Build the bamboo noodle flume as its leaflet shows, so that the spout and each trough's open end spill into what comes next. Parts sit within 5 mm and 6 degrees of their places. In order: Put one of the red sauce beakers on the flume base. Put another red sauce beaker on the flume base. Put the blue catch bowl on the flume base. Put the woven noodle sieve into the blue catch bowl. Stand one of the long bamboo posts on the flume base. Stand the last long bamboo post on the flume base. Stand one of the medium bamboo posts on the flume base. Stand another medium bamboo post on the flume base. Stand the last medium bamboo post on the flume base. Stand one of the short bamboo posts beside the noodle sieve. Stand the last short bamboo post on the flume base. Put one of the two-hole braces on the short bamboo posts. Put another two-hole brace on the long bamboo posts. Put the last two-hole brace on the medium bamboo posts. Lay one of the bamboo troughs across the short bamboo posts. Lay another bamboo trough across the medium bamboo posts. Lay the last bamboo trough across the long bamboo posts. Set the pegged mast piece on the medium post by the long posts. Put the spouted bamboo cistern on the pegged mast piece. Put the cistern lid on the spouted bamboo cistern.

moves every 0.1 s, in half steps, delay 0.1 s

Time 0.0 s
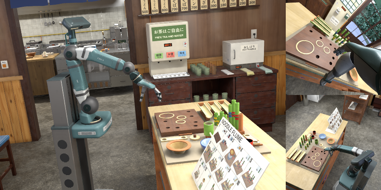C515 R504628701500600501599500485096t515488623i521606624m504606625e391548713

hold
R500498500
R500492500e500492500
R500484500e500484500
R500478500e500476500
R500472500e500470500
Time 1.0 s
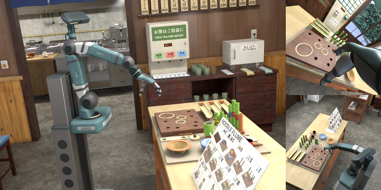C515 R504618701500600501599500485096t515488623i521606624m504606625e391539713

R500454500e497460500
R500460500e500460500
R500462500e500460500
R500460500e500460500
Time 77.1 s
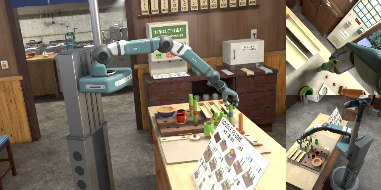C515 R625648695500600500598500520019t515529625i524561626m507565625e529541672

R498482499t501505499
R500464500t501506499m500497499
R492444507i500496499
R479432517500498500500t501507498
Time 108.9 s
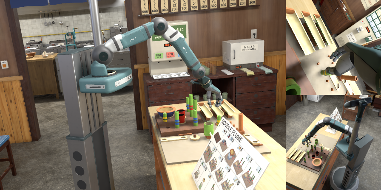C515 R600642689496599484591510539031t515524624i524570625m507570625e523517673

R518538448498508499500
R508534473
R501522488
hold
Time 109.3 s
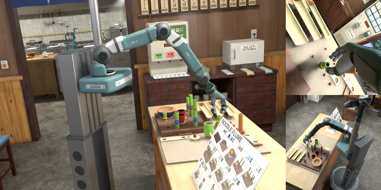C515 R603649680495598483593510535031t515524624i524570625m507570625e526524667

R501502498500500500500
hold
hold
R498518499
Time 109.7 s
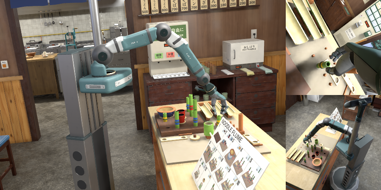C515 R604650680495598483593510535031t515524624i524570625m507570625e527525667

R498536499
R498544499
R500538500t500505500i500495500m500494500
R500524500
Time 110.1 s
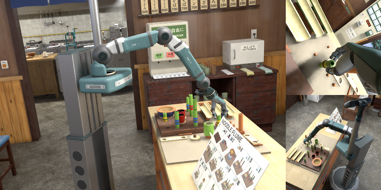C515 R603657680495598483593511535031t515524624i524570625m507570625e528530667

R500510500t500505500i500495500m500494500
Rt500505500i500494500m500494500
Ri500495500m500494500
Rt500499500i500494500m500499500
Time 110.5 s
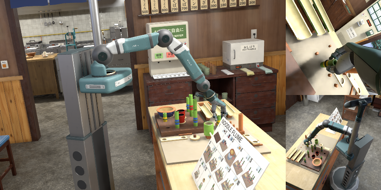C515 R603659680495598483593510535019t515529625i524563626m507563626e529533667

Rt500504499i499499499m499498499
Rt501509498i499498499m499497498
Rt501514496i499497498m499495497
R500496500t501512497m500495498
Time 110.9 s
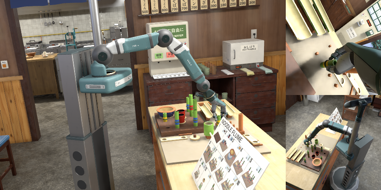C515 R603659680495598483593510535018t515529625i524562626m506562626e529533667

R500482500i499494498m500494498
R500464500
R494438501
R484416501
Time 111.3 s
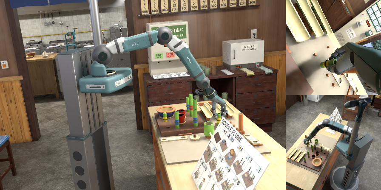C515 R603654680495598483593510535017t516530624i524562625m506562626e528530667

R470408499
R454408500
R439418500499498502500
R426428501499496502500
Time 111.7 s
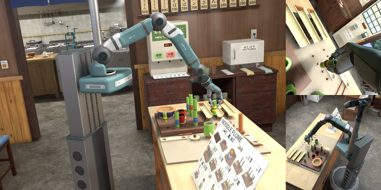C515 R596634680496599484593509535017t516530624i524562625m506562626e522511667

R415440502
R408450502500498503500
R403460501499496502500
R400468501499496502500
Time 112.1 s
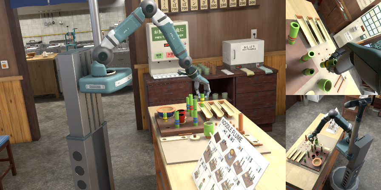C515 R577622680496599483592510538017t516530624i524562625m506562626e510493666

R399474503500496503500
R398482501499496502500
R395494502499494502500
R396506503499494502500
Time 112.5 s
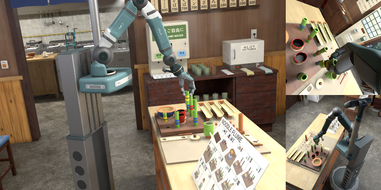C515 R555617680497599483591509541017t516530624i524562625m506562626e499482666

R404526503499494502500
R412546502499494502500t500511497
R426568503499494502500
R442582503500496503500
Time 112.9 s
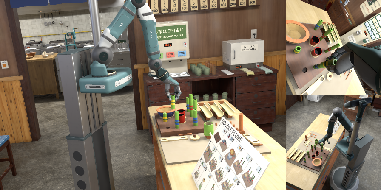C515 R535624680498598483588510546017t515530624i524562625m506562626e497481668

R462588501
R476584502500498500500
R489562501
R494534501
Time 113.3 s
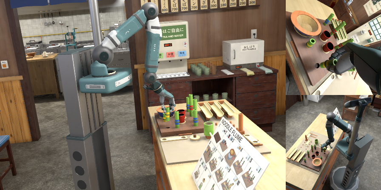C515 R527642680497598483587511547017t515530624i524562625m506562626e512497674

R497518500
R497514500
R500512500
R500512500
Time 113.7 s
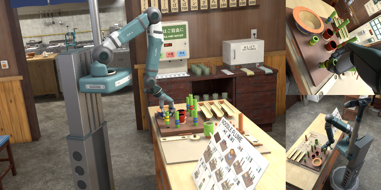C515 R527647680498598483587511547017t515530624i524562625m506562626e516503675

R500512500
R500512500
hold
hold
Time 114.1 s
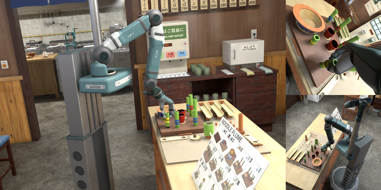C515 R527649680497598483587511547017t515530624i524562625m506562626e517506676

hold
R502504501
R504510501
R503512500
R502512501
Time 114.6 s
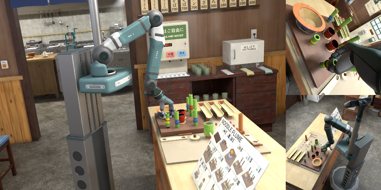C515 R527650680497598483587511547017t515530624i524562625m506562626e518508676

R500514500
R498518499500500497500
R496522499502500494500
R494526498503500492500
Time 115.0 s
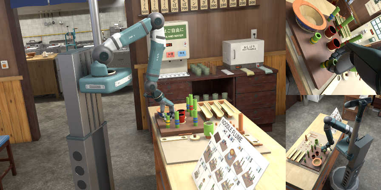C515 R527654680498598483587510547017t515530624i524562625m506562626e520511677

R496520499502500494500
R498512499501500496500
hold
hold
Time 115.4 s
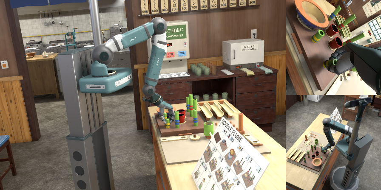C515 R527658680502599484588505547017t515530624i524562625m506562626e522518677

hold
Rt500505499i499497500m500497499
Rt499500500i500499500m500499500
R498498499t500498500i500502500m500502500
Rt500496500i500504500m500504500
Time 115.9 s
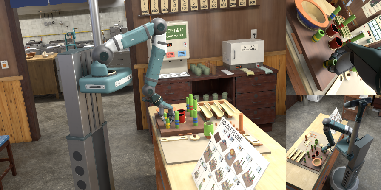C515 R527658680503599484588505547019t514528625i524563626m506563626e522518677

R500500500t501493500i500508500m500509500
Ri500507500m500508500
Rt500497500m500505500
R500496500
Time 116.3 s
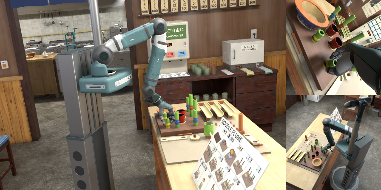C515 R527658680503599484588505547034t515522625i524570626m506571626e522518677

R500478500
R500464500
R498462499
R500470500
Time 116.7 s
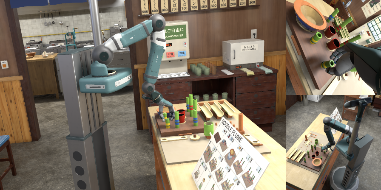C515 R527653680503599484588505547034t515523625i524571626m506571626e521514677

R500484500
hold
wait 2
Rt500499500i499502500m500498499
Rt500491501i498511502m499491495
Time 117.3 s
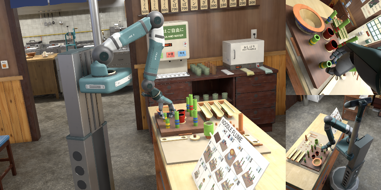C515 R527650680503599484588505547034t515523625i524571626m506571626e519509676

Rt500478501i496524501m499475474
Rt500471499i495526499m500474462
Rt501477498i495522497m501485461
Rt501484497i495513497m501497475
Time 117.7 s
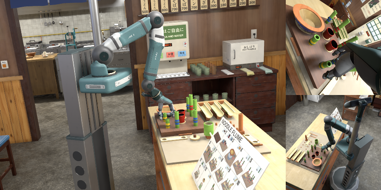C515 R527650680503599484588505547056t515500625i519596626m505545595e519509676

Rm500499489
Rt500495499i498502499m500499494
Rm500499496
hold
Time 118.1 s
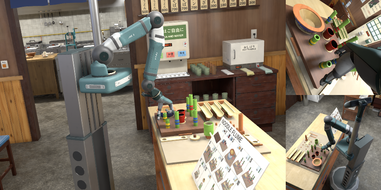C515 R527650680503599484588505547071t515488623i515605624m506543576e519509676

hold
R500498500
R500488500
R501474498500502500500t500501500
R506454492500504500500
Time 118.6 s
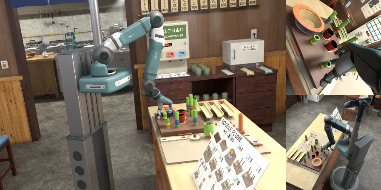C515 R527649680503599484588505547071t515487623i515603625m506543574e518508676

R512440484500506500500t500505501i500498500
R524444473500510500500
R535462461500514500500t500509501i500495500
R547486446500520500500t500508501
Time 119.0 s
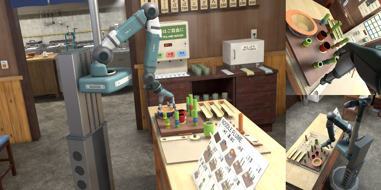C515 R530638677502599484590505543065t515491624i515599626m506543574e511496671

R556506432500522500500t500510500i500495499
R549522424500524500500t500510495i500496499
R537534420500524500500t500506498i500496498
R512544426500522500500t500504496i500495493
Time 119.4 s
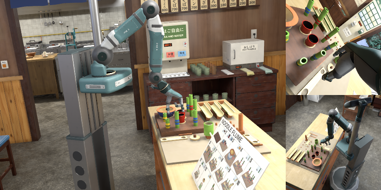C515 R540638664499599485596505528049t516503624i515591627m506543574e513496660

R488548437500520500500t499502497i499498496
R464548452507526501500t500502500i500499500
R447544467513534503500t500506498i500495499m500500498
R439534483519538505500t501500499i500499497m500501500
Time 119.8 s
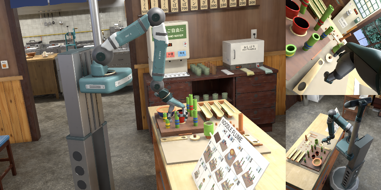C515 R539648651496599488599505511043t515507620i515588622m506543574e520506651

R438526498522540504500i500502497
R438522505523540503500t499497499i500503498m500500501
R439520510524540506500
R439524513524538506500t498499499
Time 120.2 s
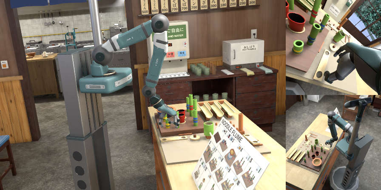C515 R525654651492599506598509483043t516508619i515587620m506544574e523514646

R441532515522538504500t499500500
R452542513519534505500t501500500
R465546509515526504500t501500500
R482536504509516502500
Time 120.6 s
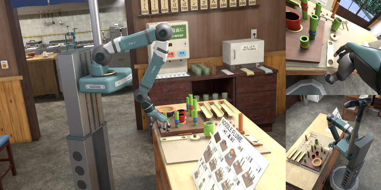C515 R513661655492597525589518458042t514508618i515586619m506544574e527526646

R492522501504508501500
R498510499
hold
hold
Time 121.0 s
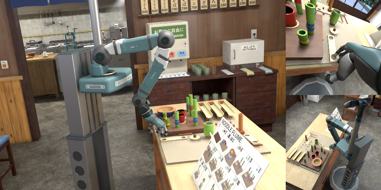C515 R511667655494595530585521452042t515508618i515586619m506544574e529533646

hold
R500512500
R501524498
R502522491500504500500
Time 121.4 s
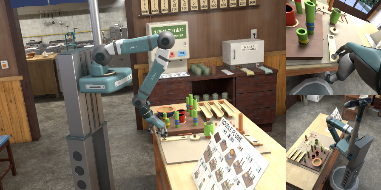C515 R511668655493595529585521452042t515508618i515586619m506544574e529534646

R504514478500510500500
R511506460500516500500
R521502443500520500500
R534500437500520500500
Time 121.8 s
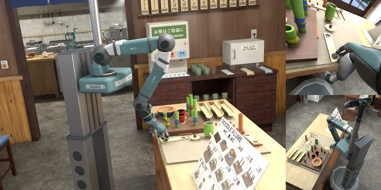C515 R513671649496595530581521445042t515508618i516585619m506544574e529537640

R539500440500518500500
R547500446500514500500i499502500
R548500454500510500500
R540500465i499503500
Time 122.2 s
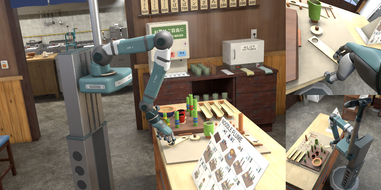C515 R522671638500595530574521436041t515508618i515585619m506544574e525533629

R528500477500502500500
R514500488500502500500i500503500
R504500495
R500500500
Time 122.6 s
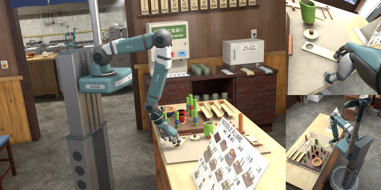C515 R528671634500595530572521434042t515508618i515586619m506544574e524530627

Ri500502500
R500500500
hold
R500492500
R500476500500498500500
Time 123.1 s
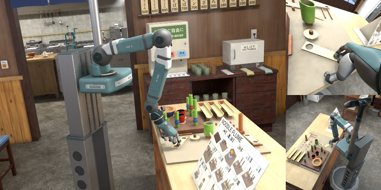C515 R528670633501595530572521434043t515508618i515587619m506544574e524529627

R503466502497496498500i500499500
R512466504495492494500
R524478508491486488500t500505493i500494493
R539498512488480483500
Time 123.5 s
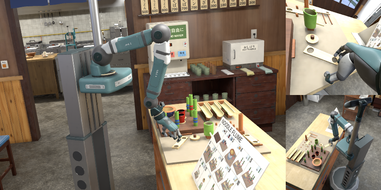C515 R529664634502596527576516437042t515508618i515587619m506544574e523524628

R543516513486478482500t501508493i501494496
R537530511486482482500t500503500m500500499
R524534508488486486500t501503495i501496495m501500500
R512528504m501500500
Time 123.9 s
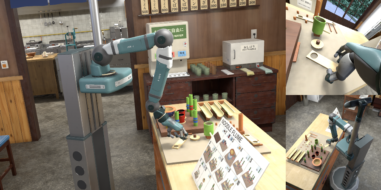C515 R538668636511598519585500447032t516515612i516580613m506544574e526531632

R504518501i500498495m500500501
Rt499499500i499502500m499500500
Rt500504499i500497499m499500499
Rt500501500i500499500m500500499
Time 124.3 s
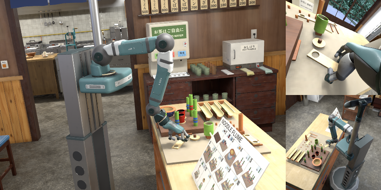C515 R539672636513598517586498449030t516516607i516578608m506544574e527536633

Rt500503499i500497498
R500506500498498499500t500499500i500500499m500500501
R502514501497496500500i500501500
R502520501499496502500t500499500i500501501
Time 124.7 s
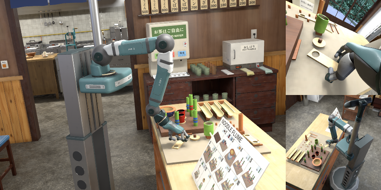C515 R539672636513598517586497450026t516518607i516575607m506544574e527537633

R502522501499498502500
R500516500
R500508500
Rt501505500i501495500
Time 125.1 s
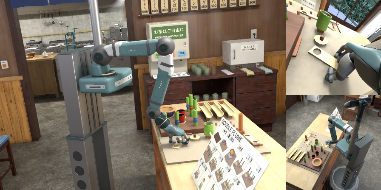C515 R539676636512598516587498451027t516518606i516576608m506544575e527540633

hold
Ri500495500
Ri500495500
Ri500495500
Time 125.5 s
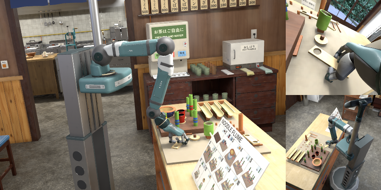C515 R539676637511598516587498451023t516519606i517571608m506544575e527540633

Rt500504500i500495500
Rt500502500i501498499
Rt500507498i501493496m500500497
Rt500512497i502488494
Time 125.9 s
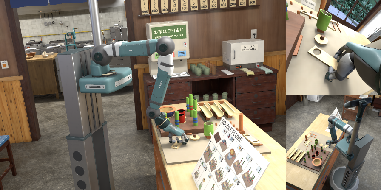C515 R539676637511598516587498451020t517520606i517568608m506544574e527540633

Rt500513496i502487494m500500497
Rt501515496i503485494m500500497
R501500498t501515495m500500497
R502482497m500500497
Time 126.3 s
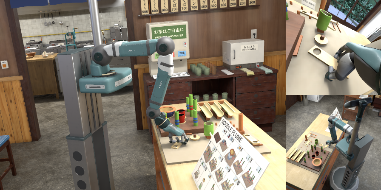C515 R539676637511598516587498451019t517522607i517568608m506544570e527540633

R503460500t501512496i502486494m500500497
R502428504500498500500t500508497i501490496m500500497
R502406507t499506498i500492497m500500497
R509398515500496500500i501491496m500500497
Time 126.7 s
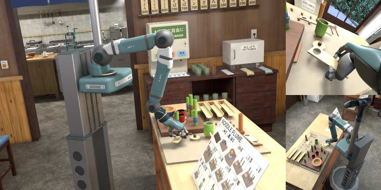C515 R539665637511598516587498452019t517522607i518568608m506544567e526531633

R513404525500492500500t500508497i501490496m501500497
R521426539500488500500t500510496i502488495m500501498
R525452552501486498500t500511495i502487494
R525470572503480500500t500510496i502488495m500501499
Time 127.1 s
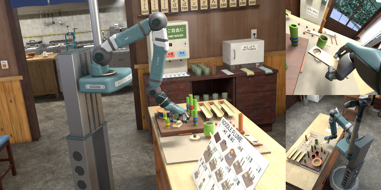C515 R543646643511598517591497458019t517522607i517568608m506544563e520510640

R521480590502476501500t500508497i502490496
R509480603502472501500t500506497i502491496
R493478606501472498500t500508497i502490496
R478478607501472498500t500510496i502488495
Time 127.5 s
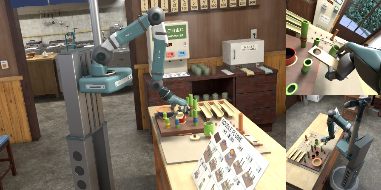C515 R545641662507598519597498475019t517522607i517568608m506545563e519504654

R466480605503472500500t500511495i502487494
R452482597502472501500t500513495i502486493
R440486583502474501500t501514494i503484492
R441500563503480500500
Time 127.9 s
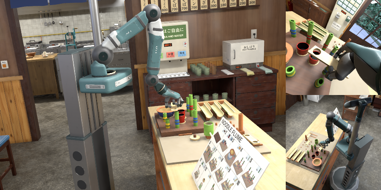C515 R537637683503598521600498496019t517522607i517568608m506545563e515500669

R450522545503484500500
R464550530502488501500
R477566520t500510496i500488495
R487556513502496501500t500505498i500492497
